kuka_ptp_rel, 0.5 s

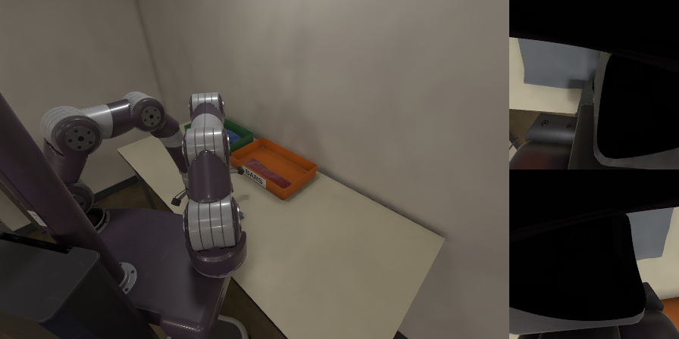R joints -21 53 19 90 0 18 -120, 443 -45 15, 1 0 -100, 63 78 1, 10. L joints -28 32 51 84 0 13 -10, 363 26 14, 1 0 -100, -63 -78 0, 9. Torso joints 808. Base. Camera -231 -354 760, 76 19 -62, 22 -97 -3

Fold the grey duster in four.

R: PTP_REL {A1 0.09, A2 0.13, A3 -0.14, A4 -0.25, A5 -0.06, A6 0.29, A7 -0.04}
R: GRIP(5.9)
L: PTP_REL {A1 0.00, A2 0.30, A3 -0.24, A4 -0.33, A5 -1.08, A6 0.52, A7 1.09}
L: GRIP(6.4)
